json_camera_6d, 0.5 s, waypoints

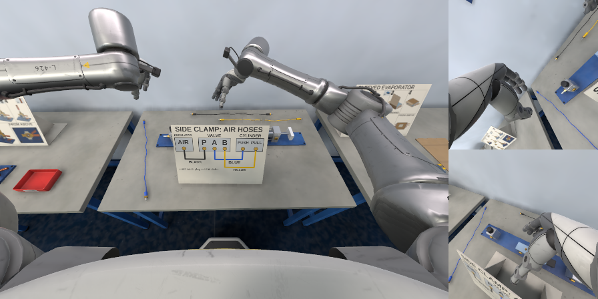R -29 -213 650, -47 79 40, -19 -53 83, 104, tips 9 -10 133, 25 112 135, 6 113 135, -11 113 131. L -303 -210 537, -42 54 73, 0 80 -60, 42, tips 14 -22 134, 25 -80 136, 6 -80 135, -11 -81 131. Base. Head 0 53. Camera 714, 0 -59 -80
{"right": {"position": [-0.029, -0.213, 0.650], "rotation": [-0.862, -0.309, -0.401, -0.195, -0.529, 0.826], "gripper": 0.104, "thumb": [0.009, -0.010, 0.133], "index": [0.025, 0.112, 0.135], "middle": [0.006, 0.113, 0.135], "ring": [-0.011, 0.113, 0.131]}, "left": {"position": [-0.303, -0.210, 0.537], "rotation": [0.907, 0.253, 0.335, -0.003, 0.802, -0.597], "gripper": 0.042, "thumb": [0.014, -0.022, 0.134], "index": [0.025, -0.080, 0.136], "middle": [0.006, -0.080, 0.135], "ring": [-0.011, -0.081, 0.131]}, "base": [0.000, 0.000, 0.000], "head": [0.000, 0.929]}

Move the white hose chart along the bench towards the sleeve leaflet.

{"right": {"position": [-0.017, -0.204, 0.599], "rotation": [-0.990, 0.054, -0.134, -0.144, -0.394, 0.908], "gripper": 0.104, "thumb": [0.009, -0.010, 0.133], "index": [0.025, 0.112, 0.135], "middle": [0.007, 0.113, 0.135], "ring": [-0.011, 0.113, 0.131]}, "left": {"position": [-0.303, -0.210, 0.536], "rotation": [0.907, 0.254, 0.335, -0.004, 0.802, -0.597], "gripper": 0.043, "thumb": [0.014, -0.022, 0.134], "index": [0.024, -0.080, 0.136], "middle": [0.006, -0.080, 0.135], "ring": [-0.011, -0.081, 0.131]}, "base": [0.000, 0.000, 0.000], "head": [0.000, 0.929]}
